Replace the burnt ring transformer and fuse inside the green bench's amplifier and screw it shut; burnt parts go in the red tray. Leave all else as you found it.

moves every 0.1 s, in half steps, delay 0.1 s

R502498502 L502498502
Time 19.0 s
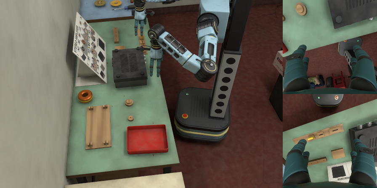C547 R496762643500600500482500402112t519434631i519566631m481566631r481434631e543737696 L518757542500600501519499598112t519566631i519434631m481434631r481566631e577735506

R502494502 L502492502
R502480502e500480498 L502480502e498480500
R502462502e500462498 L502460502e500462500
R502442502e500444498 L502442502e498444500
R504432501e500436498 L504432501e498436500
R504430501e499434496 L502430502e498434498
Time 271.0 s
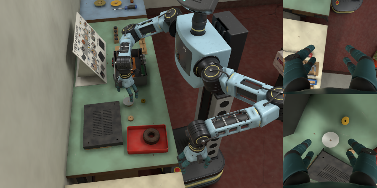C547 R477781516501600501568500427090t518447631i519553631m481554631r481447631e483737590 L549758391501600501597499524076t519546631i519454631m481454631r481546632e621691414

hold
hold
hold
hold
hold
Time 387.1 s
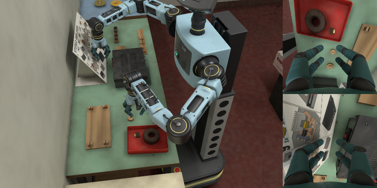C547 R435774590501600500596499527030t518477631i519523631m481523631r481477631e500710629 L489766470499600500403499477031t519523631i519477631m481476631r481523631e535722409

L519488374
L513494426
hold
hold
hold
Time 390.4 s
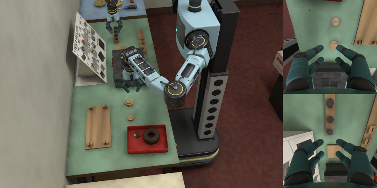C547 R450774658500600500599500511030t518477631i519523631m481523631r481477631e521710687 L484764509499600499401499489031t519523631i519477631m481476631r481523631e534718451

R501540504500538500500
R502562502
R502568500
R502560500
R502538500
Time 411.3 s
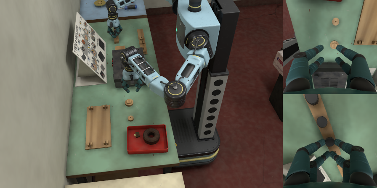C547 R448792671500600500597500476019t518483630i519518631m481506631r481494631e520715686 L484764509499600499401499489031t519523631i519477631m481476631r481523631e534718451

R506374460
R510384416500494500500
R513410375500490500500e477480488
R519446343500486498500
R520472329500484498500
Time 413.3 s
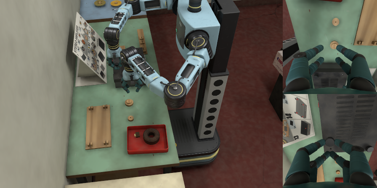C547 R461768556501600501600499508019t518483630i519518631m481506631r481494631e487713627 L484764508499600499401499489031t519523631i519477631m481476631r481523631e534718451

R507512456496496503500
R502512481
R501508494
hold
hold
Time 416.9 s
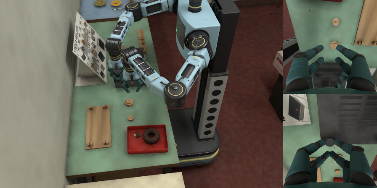C547 R462776546500600500599500511019t518483630i519518631m481506631r481494631e488717617 L484764508499600499401499489031t519523631i519477631m481476631r481523631e534718451

hold
Rt500506499
hold
hold
R503498504t500508497
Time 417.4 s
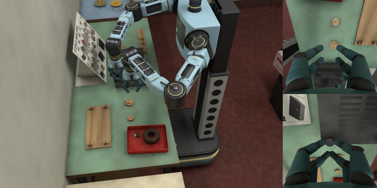C547 R462776546500600500599500511018t518483631i519517630m481505631r481495631e488717617 L484764509499600499401499489031t519523631i519477631m481476631r481523631e534718451

R503496504
hold
hold
hold
R503502504
R503504504
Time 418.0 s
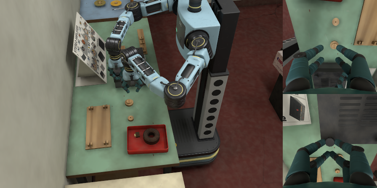C547 R462776546500600500599500511018t518483631i519518631m481505631r481495631e488717617 L484764509499600499401499489031t519523631i519477631m481476631r481523631e534718451

hold
R502504502
R502504502
R502506502
R503506504
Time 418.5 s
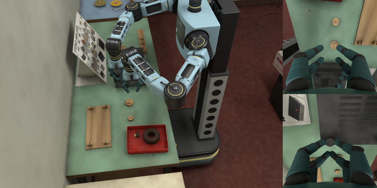C547 R462776546500600500599500511018t518483631i519518631m481505631r481495631e488717617 L484764509499600499401499489031t519523631i519477631m481476631r481523631e534718451

R503506504
R503506504
hold
hold
R502498502
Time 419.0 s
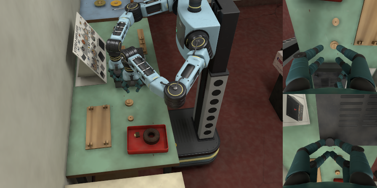C547 R462778546500600500599500511019t518483630i519518631m481505631r481495631e488718617 L484764508499600499401499489031t519523631i519477631m481476631r481523631e534718451

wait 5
Rt500504498i500493497m500492496r500508496
Rt500501500i500499500m500499500r500501500
Rt500498500i500502500m500502500r500498500
Rt500496500i500504500m500504500r500496500
Rt500492500i500508500m500511499r500489499
Rt500491500i500508500m500516499r500484499
Rt500496501i500503501m500514500
Rt500502500i500499500
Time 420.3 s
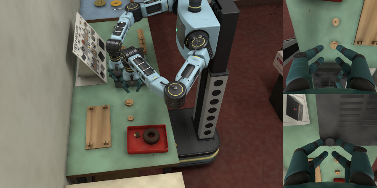C547 R462778546500600500599500511033t518475631i519525631m481515631r481485631e488718617 L484764508499600499401499489031t519523631i519477631m481476631r481523631e534718451

Rt500503500r500496500
hold
R501490516
R495466546500504500500
R489452584500508500500
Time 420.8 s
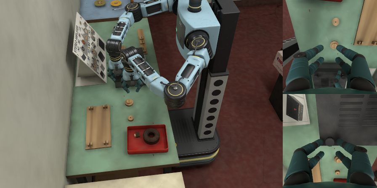C547 R462778546500600500599500511032t518476631i519524631m481523631r481476631e488718618 L484764508499600499401499489031t519523631i519477631m481476631r481523631e534718451

R483458628500512500500
R483476657500516500500
R484490673502518498500e522494649
R487498676502518498500e533492644
R487500676502518498500
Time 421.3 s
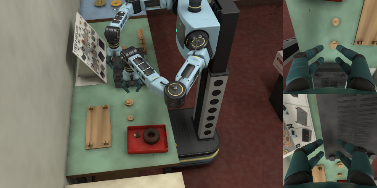C547 R459771569499600499600501503032t518476631i519524631m481524631r481476631e488716640 L484764509499600499401499489031t519523631i519477631m481476631r481523631e534718451

R487502676502518498500
R483502677502518498500
R481502675502518500500
R481500675502518500500
R484498673502518500500
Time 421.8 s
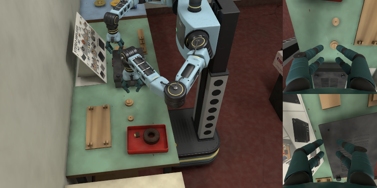C547 R455772603500600499600500491032t518476631i519524631m481524631r481476631e499714666 L484764509499600499401499489031t519523631i519477631m481476631r481523631e534718451

R486496672502518500500e573482577
R486496672502518500500
R482496673502518500500
R480496673502518500500
R481498675502518500500
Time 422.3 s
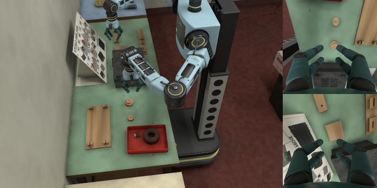C547 R451771637500600499598500479032t518476631i519524631m481524631r481476631e513712681 L484764509499600499401499489031t519523631i519477631m481476631r481523631e534718451

R483504677502518500500
R484512675500520500500
R485528658500518502500
R489554627502514502500
R493574587
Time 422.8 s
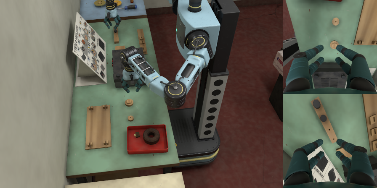C547 R447773671501600499594499467032t518476631i519524631m481524631r481476631e522711687 L484764509499600499401499489031t519523631i519477631m481476631r481523631e534718451

R499578547
R502562520502502502500e491510494
R503538505
hold
hold
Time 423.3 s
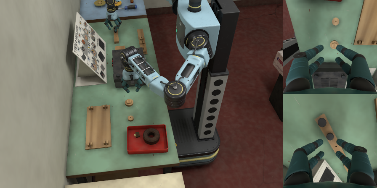C547 R446786683501600500593499463032t518476631i519524631m481524631r481476631e521714686 L484764509499600499401499489031t519523631i519477631m481476631r481523631e534718451

hold
hold
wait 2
R503498495
R503498493
hold
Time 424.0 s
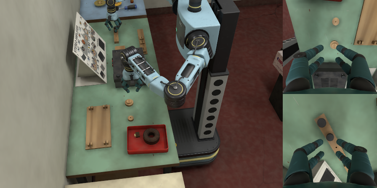C547 R446787683500600500593500463032t518476631i519524631m481524631r481476631e521714686 L484764509499600499401499489031t519523631i519477631m481476631r481523631e534718451

hold
hold
R502500500
R502512500
R504526501
R504534501
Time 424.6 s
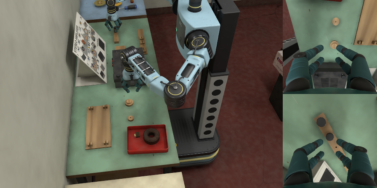C547 R446788682500600500593500463032t518476631i519524631m481524631r481476631e521714686 L484764509499600499401499489031t519523631i519477631m481476631r481523631e534718451

R502534502
R502530500
R502522498
R502514498
hold
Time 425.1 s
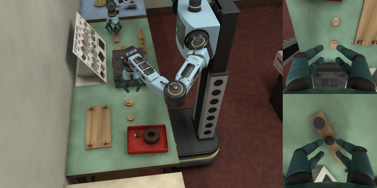C547 R446794682500600500593500463032t518476631i519524631m481524631r481476631e520716685 L484764509499600499401499489031t519523631i519477631m481476631r481523631e534718451

hold
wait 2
R502498502t500504500i500495500m500495500r500504500
hold
R503496504t500504500m500495500r500504500
Rt500504500i500495500m500495500r500504500
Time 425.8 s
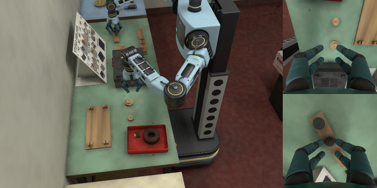C547 R446795683500600500593500463026t518479631i519521631m481521631r481479631e519716685 L484764509499600499401499489031t519523631i519477631m481476631r481523631e534718451

Rt500504500i500495500m500495500r500504500
Rt500502500i500498500m500495500r500504500
Rt500499500i500501500m500495500r500504500
Rm500495500r500504501
Rm500495500r500504501
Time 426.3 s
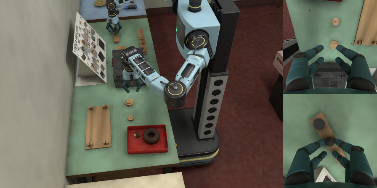C547 R446794683500600500593500463022t518481631i519519632m481514631r481484631e520716685 L484764509499600499401499489031t519523631i519477631m481476631r481523631e534718451

Rm500495500r500505500
Rm500495500r500506500
Rm500495500r500506500
Rm500495500r500505500
Rt500501500i500498499m500498499r500502499
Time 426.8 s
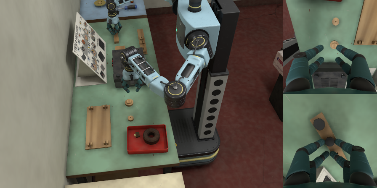C547 R446794683500600500593500463023t518480631i519520631m481507631r481491631e520716685 L484764509499600499401499489031t519523631i519477631m481476631r481523631e534718451

Rt500505499i500492498m500494497r500506497
Rt500505500i500495500m500498500r500504500
Rt500501500i500498500m500497499r500503499
Rt500504499i500493498m500492497r500508497
Rt500507497i500488495m500487494r500512494
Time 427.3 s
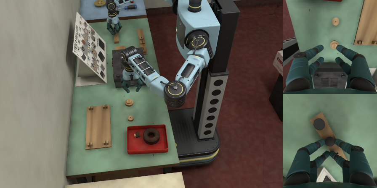C547 R446794683500600500593500463021t518481631i519519632m481506632r481493632e520716685 L484764509499600499401499489031t519523631i519477631m481476631r481523631e534718451

Rt500508497i500487495m500486493r500513493
Rt500509497i500486495m500485493r500514493
hold
hold
L499500515500456500500
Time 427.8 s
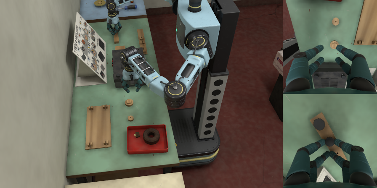C547 R446794683500600500593500463019t518482631i519517631m481505631r481494631e520716685 L484764509499600499401499489031t519523631i519477631m481476631r481523631e534718451

R502496500 L496502531500412500500
R502494500 L496502542500376500500
R502492500 L499504543500362500500
R504486499 L502504542500356502500
R504478499 L506506540500354502500
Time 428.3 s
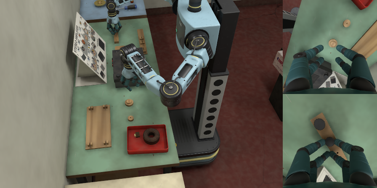C547 R446794683500600500593500463019t518482631i519517631m481505631r481494631e520716685 L483765515500600498427499432031t519523631i519477631m481476631r481523631e530720454

R504458497 L510506537500354502500e480514520
R503432495 L513506534500354500500e481512518
R511398482500496500500 L517506533502356500500
R527374462500490500500 L521504532502356500500
R553384422500462500500 L525504534500354502500
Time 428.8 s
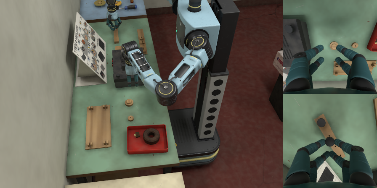C547 R447785683500600500593500463019t518483631i519517631m481505631r481494631e522713687 L485766521501600498508498400031t519523631i519477631m481476631r481523631e526723458

R580412384500432498500 L528504535500354500500
R596450358500410498500 L532504538500354500500e484510520
R601476347500404498500 L533506542502354500500e483502518
R607492344500404498500 L536506546500354502500e480504522
R611498343499406496500 L537506552500354502500e475498526
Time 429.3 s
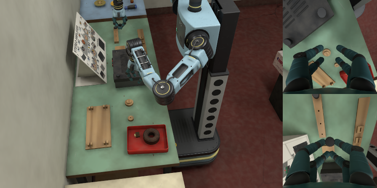C547 R462768659499600501599501510019t518483631i519517631m481505631r481494631e531709691 L491767530502600500592499461031t519523631i519477631m481476631r481523631e523727462

R611500345499406496500 L538506558500356502500e471504530
R609500345499406496500 L539506561502356500500e468500535
R608500347497406496500 L538506566502354500500e464500544
R605502354497408496500 L536506568502356500500e465508550
R591502375498420498500 L532510567500362500500e468518555
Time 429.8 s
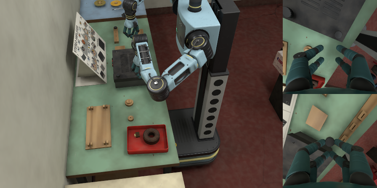C547 R482768629500600501574500567019t518483631i519517631m481505631r481494631e528710690 L498769542501600501583499556031t519523631i519477631m481476631r481523631e517727469

R573502399498434498500 L529512561500376500500
R551506428498454498500 L519508545500412500500
R534512454498470498500
R519512474
L504500501
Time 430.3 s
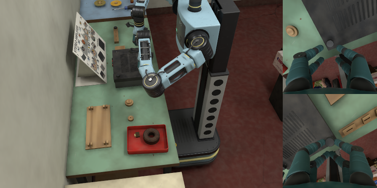C547 R494770612500600500544500590019t518483631i519517631m481505631r481494631e518713684 L502770552500600500531499595031t519523631i519477631m481476631r481523631e512730478

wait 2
L502500500
hold
R502500500
R502506500e498494498
R502514500
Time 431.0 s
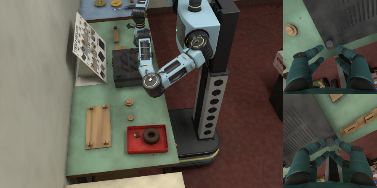C547 R494771611500600500543500590019t518483631i519517631m481505631r481494631e517713684 L502770553500600501530499595031t519523631i519477631m481476631r481523631e512731478

R502516498
R500516498
R502514498
R502512498
hold
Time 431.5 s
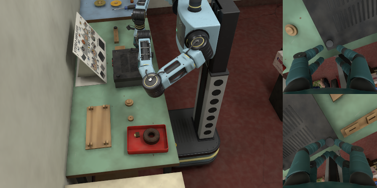C547 R494774611500600500543500590019t518483631i519517631m481505631r481494631e517713684 L502770553500600501530499595031t519523631i519477631m481476631r481523631e512731478

hold
R502500500
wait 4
R504500499
R504502499
R504504499
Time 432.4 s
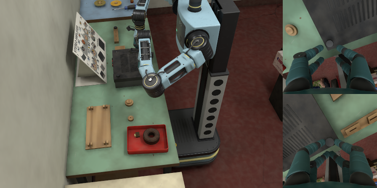C547 R494775611500600500543500590019t518483631i519517631m481505631r481494631e517714684 L502770553500600501530499595031t519523631i519477631m481476631r481523631e512731478

R504506499
R504506499
R502506500
R502506500
R502498500
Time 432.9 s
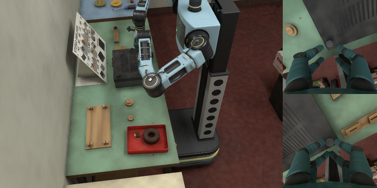C547 R495776611500600500543500590019t518483631i519517631m481505631r481494631e517714684 L502770553500600501530499595031t519523631i519477631m481476631r481523631e512731478

R502498500
hold
hold
hold
hold
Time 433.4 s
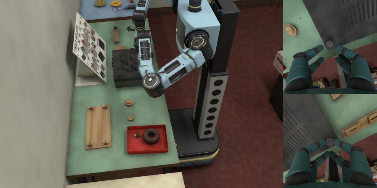C547 R495776611500600500543500590019t518483631i519517631m481505631r481494631e517714684 L502770553500600501530499595031t519523631i519477631m481476631r481523631e512731478

hold
hold
R500498498
hold
hold
R500500498
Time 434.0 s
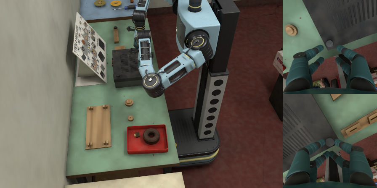C547 R494776611500600500543500590019t518483631i519517631m481505631r481494631e517714684 L502770553500600501530499595031t519523631i519477631m481476631r481523631e512731478

R500502498
R500504498
R502506498
R502506498
R502506500
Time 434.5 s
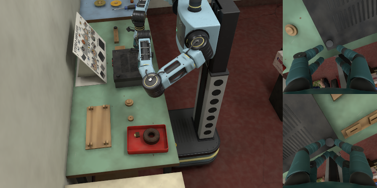C547 R494776611500600500543500590019t518483631i519517631m481505631r481494631e516714683 L502770553500600501530499595031t519523631i519477631m481476631r481523631e512731478

R502506500
R504506499
R504506499
R504504497
R502504498
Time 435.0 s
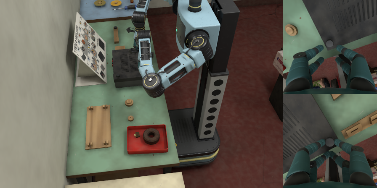C547 R494778611500600500543500590019t518483631i519517631m481504631r481495631e516715683 L502770553500600501530499595031t519523631i519477631m481476631r481523631e512731478

hold
hold
L502502498
L502512500500494500500
L502524500500490500500
L502534502500486500500
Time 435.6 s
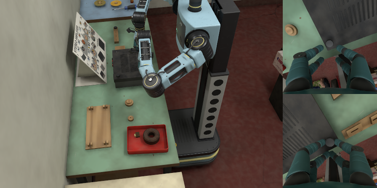C547 R494778611500600500543500590019t518483631i519518631m481504632r481494631e516715683 L502771553500600501530499596031t519523631i519477631m481476631r481523631e512731478

L502536502500486502500
L502532502500488502500
L502524500500492502500
L502514498500494500500
hold
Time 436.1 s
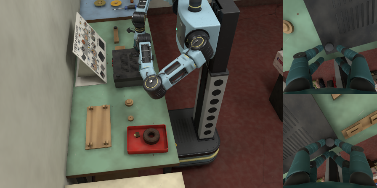C547 R494778611500600500543500590019t518483631i519518631m481504632r481494631e516715683 L502777553500600501522500598031t519523631i519477631m481476631r481523631e514734478

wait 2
L502500500
hold
Lt500495500i500505500m500505500r500495500
R502500498500502500500 L502500498500502502500
Lt500495500i500505500m500505500r500495500
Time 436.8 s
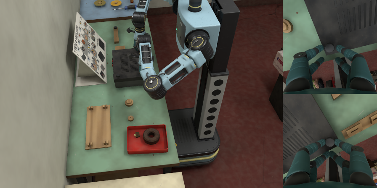C547 R494778611500600500543500590019t518483631i519518631m481504632r481494631e516715683 L502778553500600500520500598027t519521631i519478631m481478631r481521631e514735478

R502500498500504500500 L501500496500504500500t500495500i500505500m500505500r500494500
L502500498500504500500t500495500i500501500m500505500r500495500
R502500498500504500500 L500500498500504500500t500500499m500505500r500495500
L500500498500504500500t500500499m500505500r500494500
R502500498500504500500 Lm500505500r500495500
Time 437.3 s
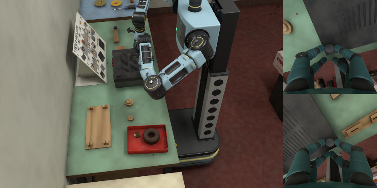C547 R494778611500600500545500589019t518483631i519518631m481504632r481494631e516715683 L502778553499600500522500597022t519518631i519480632m481485631r481514631e514734478

R502500498500504500500 L501500496502504500500m500505500r500495500
R502500498500504500500 Lm500505500r500494500
R502500498500504500500 L502500498500504500500m500505500r500494500
R502500498500504500500 L502500498500504500500m500505500
R502500498500504500500 L502500498500504500500t500498500i500504499m500503499r500497499
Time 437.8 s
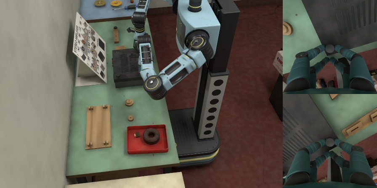C547 R494778611500600500547500588019t518483631i519518631m481504632r481494631e516715683 L502778553500600501525499597022t519519631i519481632m481492631r481506632e514734478

L502500498500504500500t500495498i500510497m500507496r500493496
R502500498500506500500 L501498496500506500500t500492497i500514495m500511494r500488493
R501500496500510500500 L501498496500512500500t500491497i500514495m500512494
R501500496500522500500 L501498494500522500500r500488494
R499500494500538500500 L500498492500538500500
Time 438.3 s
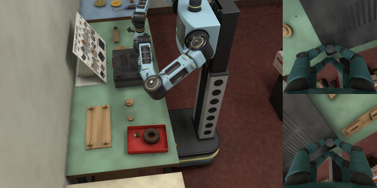C547 R494778610500600500551500586019t518483631i519518631m481504632r481494631e516715683 L502778552500600501530499596019t519518631i519483631m481493630r481505630e514734477

R494500491500566500500 L498498488500566500500
R489500488500600500500 L493498485500600500500
R485500487500630500500 L488498482500628500500e494464483
R482500489500646500500t500507498i500485495 L482498483500644500500
R478498494500652500500 L481498488500652500500
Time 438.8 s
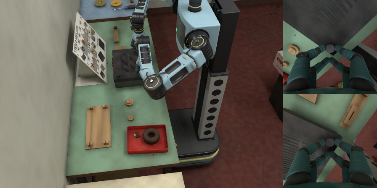C547 R492778609500600500590500544019t518483631i519518631m481504632r481494631e514717681 L501778550501600501577499564019t519518631i519483631m481493630r481505630e514731476

R477498499500654500500e493504493 L478498492502654500500
R478498502500654500500e495498497 L477500497502654500500
R479498506500654500500 L478500500502654500500
R482498512500654500500 L479500506500654500500
R487500515500654502500 L482498512500654502500
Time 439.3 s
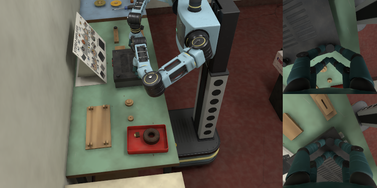C547 R489778609500600500588500453019t518483631i519517631m481504632r481494631e513717680 L496778548501600500597499475019t519518631i519483631m481493630r481505630e512725474

R489500518500654502500 L485498515500654500500
R494500522500654500500 L488498519500654500500e482476520
R500500522500654500500 L492500522500654500500e482476520
R505500524500656500500 L499498523500654500500e482476522
R511500522500656500500 L504498522500654500500
